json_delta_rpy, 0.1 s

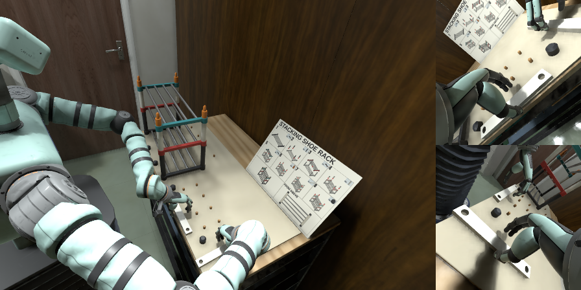R 422 -374 42, 0 0 -100, 17 99 0, 44, tips 13 11 104, 21 67 105, 5 68 105. L 377 -169 43, 0 0 -100, -98 20 0, 44, tips 12 -11 104, 20 -68 105, 5 -67 105. Base. Camera 88 -644 783, 56 58 -60, 75 -65 7

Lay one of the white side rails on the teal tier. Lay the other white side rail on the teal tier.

{"right": {"position": {"x": 1.0, "y": -0.8, "z": -4.8}, "rotation": {"roll": 0.0, "pitch": 0.0, "yaw": 0.5}}, "left": {"position": {"x": 0.0, "y": 0.8, "z": -4.6}, "rotation": {"roll": -0.1, "pitch": 0.5, "yaw": 0.0}}}
